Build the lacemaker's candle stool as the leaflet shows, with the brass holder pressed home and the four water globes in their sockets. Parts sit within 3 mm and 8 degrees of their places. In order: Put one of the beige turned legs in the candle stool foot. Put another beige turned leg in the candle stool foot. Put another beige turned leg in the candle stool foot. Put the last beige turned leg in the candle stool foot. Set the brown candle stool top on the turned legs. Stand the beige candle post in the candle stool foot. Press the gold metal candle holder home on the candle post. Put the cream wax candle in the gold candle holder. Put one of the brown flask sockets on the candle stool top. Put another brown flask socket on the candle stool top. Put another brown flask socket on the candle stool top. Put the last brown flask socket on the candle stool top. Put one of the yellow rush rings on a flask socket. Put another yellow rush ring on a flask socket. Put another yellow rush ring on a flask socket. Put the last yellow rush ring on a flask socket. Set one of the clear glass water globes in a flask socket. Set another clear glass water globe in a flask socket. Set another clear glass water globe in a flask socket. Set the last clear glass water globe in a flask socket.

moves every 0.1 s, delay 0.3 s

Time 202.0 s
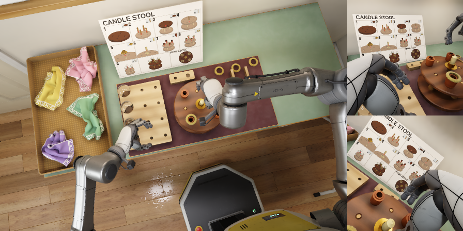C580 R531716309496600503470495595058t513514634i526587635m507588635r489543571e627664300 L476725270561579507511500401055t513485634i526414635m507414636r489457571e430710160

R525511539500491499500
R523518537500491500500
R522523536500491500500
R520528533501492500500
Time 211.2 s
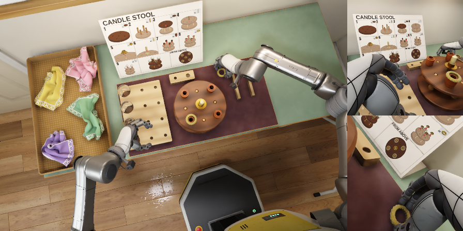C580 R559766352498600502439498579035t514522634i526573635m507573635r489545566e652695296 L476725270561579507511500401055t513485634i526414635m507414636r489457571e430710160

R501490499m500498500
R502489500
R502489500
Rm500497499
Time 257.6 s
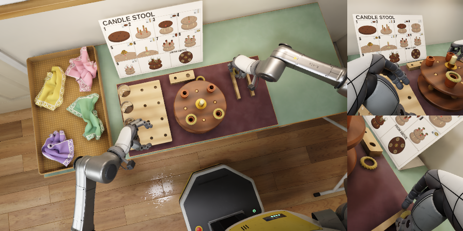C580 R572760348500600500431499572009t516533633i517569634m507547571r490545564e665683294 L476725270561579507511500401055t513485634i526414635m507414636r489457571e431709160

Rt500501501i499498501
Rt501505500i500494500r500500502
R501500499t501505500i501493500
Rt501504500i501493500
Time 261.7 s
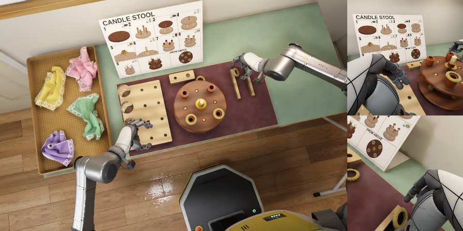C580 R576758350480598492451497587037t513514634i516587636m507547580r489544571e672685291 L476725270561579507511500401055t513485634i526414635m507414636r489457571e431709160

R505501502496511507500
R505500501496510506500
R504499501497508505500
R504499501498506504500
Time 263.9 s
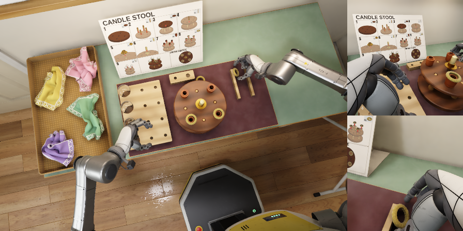C580 R577763352456589489483504598037t513514634i516587636m507547580r489544571e675691289 L476725270561579507511500401055t513485634i526414635m507414636r489457571e431709160

R500499499
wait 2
R500499498t500502500i500498500
Rt501505500i500495500
R500499498
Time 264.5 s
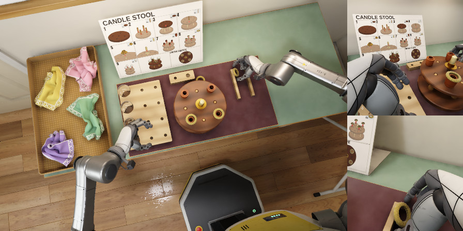C580 R576765351456589489482503598037t513514634i516587636m507547580r489544571e674692289 L476725270561579507511500401055t513485634i526414635m507414636r489457571e431709160

Ri500494500
Rt500502500i500494500
Rt500503500i500493500
Rt501504500i500493500
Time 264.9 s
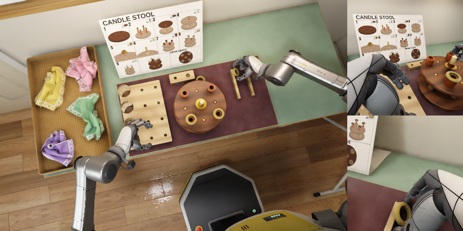C580 R576765351456589489482503598030t513518634i516583636m507547580r489544571e674692289 L476725270561579507511500401055t513485634i526414635m507414636r489457571e431709160

Rt501504500i500493500
Rt500503500i500496499
Rt501507499i501492498m500500498r500500498
Rt501508499m500500496r500500497
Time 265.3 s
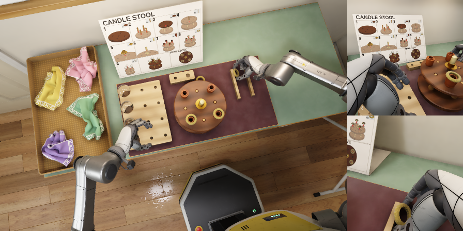C580 R576765351456589489482503598025t514520634i516576636m507547580r489544571e674692289 L476725270561579507511500401055t513485634i526414635m507414636r489457571e431709160

Rt501510498i501491498r500500497
Rt501510498m500500497r500500497
Rt501509498m500500497r500500497
Rt501509499m500500497r500500497
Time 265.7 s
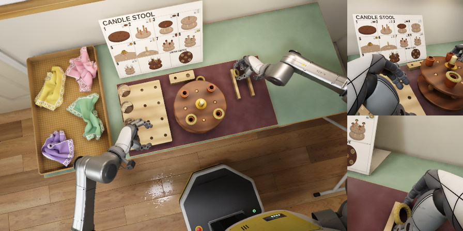C580 R576765351456589489482503598024t514521634i516574636m507548577r489544569e674692289 L476725270561579507511500401055t513485634i526414635m507414636r489457571e431709160

Rt501509499m500500497r500501497
Rt501509499m500500497r500501497
hold
Rt501509499m500500498r500501498
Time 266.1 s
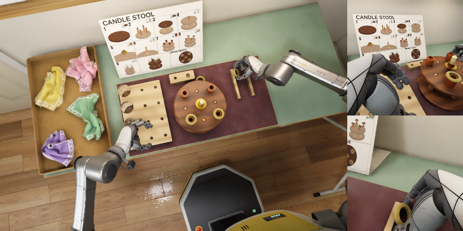C580 R576765351456589489482503598024t514521634i516574636m507548573r489544565e674692289 L476725270561579507511500401055t513485634i526414635m507414636r489457571e431709160

hold
R501498499500500499500
R500497499500500498500
R500496499501500496500
R499495499502500492500
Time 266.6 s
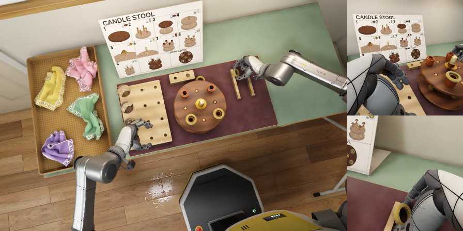C580 R576765351456589489482503598024t514521634i516574636m507548570r489546562e674692289 L476725270561579507511500401055t513485634i526414635m507414636r489457571e431709160

R499493499502500489500
R498492499502500486500
R498491499503500484500
R497491499504500482500
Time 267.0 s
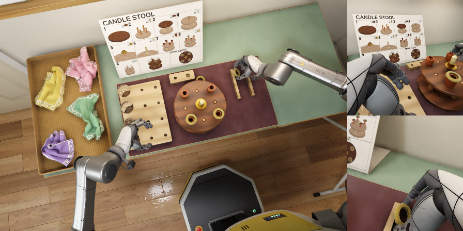C580 R576764351463593491482503598024t514521634i516574636m507548570r489546561e673690290 L476725270561579507511500401055t513485634i526414635m507414636r489457571e431709160

R496491498504500481500
R494491498504500481500
R494492498504500481500
R494494499504500481500
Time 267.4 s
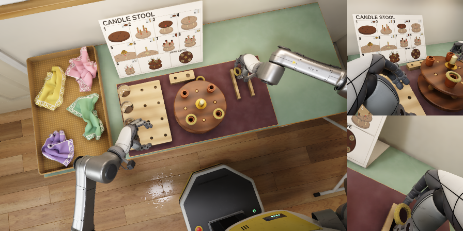C580 R576761351485599495483502599024t514521634i516574636m507548570r489546561e666684294 L476725270561579507511500401055t513485634i526414635m507414636r489457571e431709160

R494495499503500482500
R495496499503500485500
R496496498503500487500
R498498498502500491500t500509499
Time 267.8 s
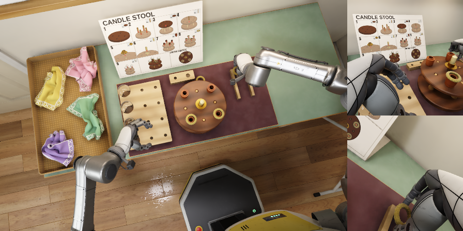C580 R575759351511599501484501599024t514521634i516574636m507548570r489546561e654679298 L476725270561579507511500401055t513485634i526414635m507414636r489457571e431709160

R499498499501500494500t500509499
Rt500509499
Rt500509498
Rt500509498
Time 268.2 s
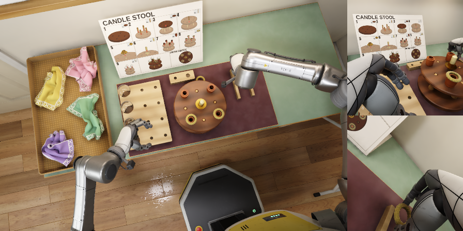C580 R573757351527596504484500599024t514521634i516574636m507548570r489546561e644676300 L475725270561579507511500401055t513485634i526414635m507414636r489457571e431709160

Rt500509499
Rt500509499
R501497499t500509499
R501495499t500509499
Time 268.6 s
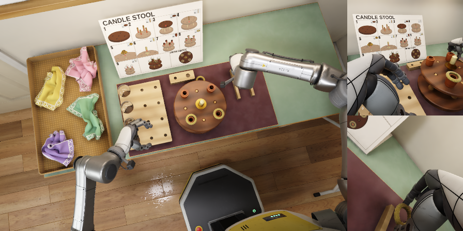C580 R573757351529596504484500599024t514521634i516574636m507548570r489546561e642676300 L476725270561579507511500401055t513485634i526414635m507414636r489457571e431709160

R500491499t500509499
R499487499t500509499
R498481499t500509499
R498477499t500509498
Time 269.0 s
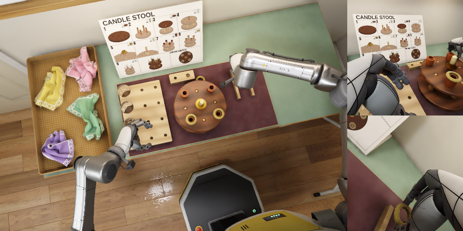C580 R573757351529596504484500599024t514521634i516574636m507548570r489546561e642676300 L476725270561579507511500401055t513485634i526414635m507414636r489457571e431709160

R497473499t500509498
R496469499500499499500t500509499
R492465498t500509499
R488462496500498500500t500509499
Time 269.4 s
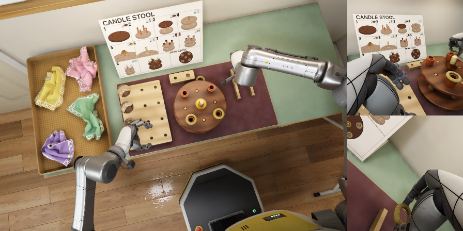C580 R572748351528596504484500599024t514521634i516574636m507548570r489546561e642672300 L476725270561579507511500401055t513485634i526414635m507414636r489457571e431709160

R481463492t500509499
R474465489499498500500t500509499
R465473486499497500500t500509499
R460481484500497500500t500509499
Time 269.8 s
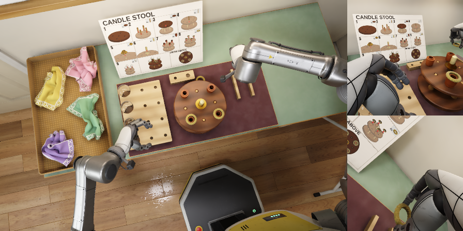C580 R568734350529596505482500598024t514521634i516574636m507548570r489546561e641664300 L476725270561579507511500401055t513485634i526414635m507414636r489457571e431709160

R457489482500497500500t500509498
R456493482500497500500t500509498
R456496481500496500500t500509499
R457497480501496500500t500509499
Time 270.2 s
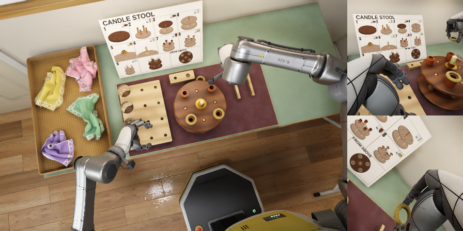C580 R552724344529596506478501598024t514521634i516574636m507548570r489546561e631659300 L476725270561579507511500401055t513485634i526414635m507414636r489457571e431709160

R458499477501497501500t500509499
R460500475500497501500t500509499i501492499
R465500473500497501500t500509499
R470500472500497500500t500509498
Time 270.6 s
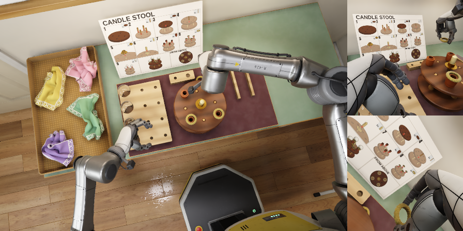C580 R534723336529595507473501596024t514521634i516574636m507548570r489546561e614658298 L476725270561579507511500401055t513485634i526414635m507414636r489457571e431709160

R475500473500497500500t500509498
R478500475500497501500t500509499
R483503479t500509499i501491498
R487506484500499500500t500509499
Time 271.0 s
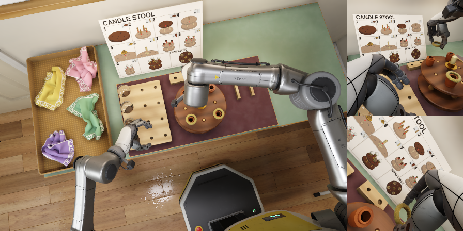C580 R519723325529596508469501595024t514521634i516574636m507548570r489546561e600658295 L476725270561579507511500401055t513485634i526414635m507414636r489457571e431709160

R493509489500499500500t500509499
R497510493t500509499
R500508496t500509498i501492498e496511500
R501505498t500509498
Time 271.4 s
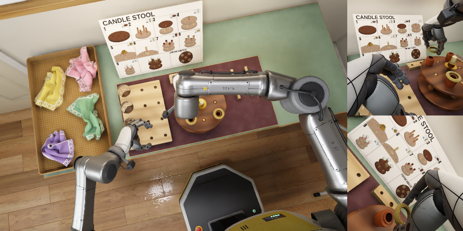C580 R512724317528596509467501594024t514521634i516574636m507548570r489546561e593659292 L476725270561579507511500401055t513485634i526414635m507414636r489457571e431709160

R502502499t500509498
Rt500509499
R501499499t500509499
Rt500509499
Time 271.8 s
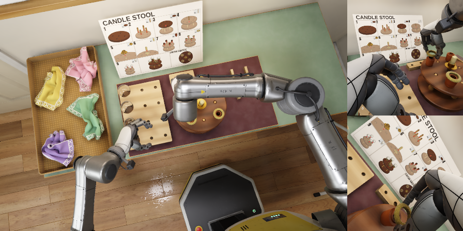C580 R511728316528596509466501594024t514521634i516574636m507548570r489546561e592662292 L476725270561579507511500401055t513485634i526414635m507414636r489457571e431709160

R501500499t500509499
R502502500499500502500t500509499
R502504500498500503500t500509499
R502504500t500509499
R501503500t500509499
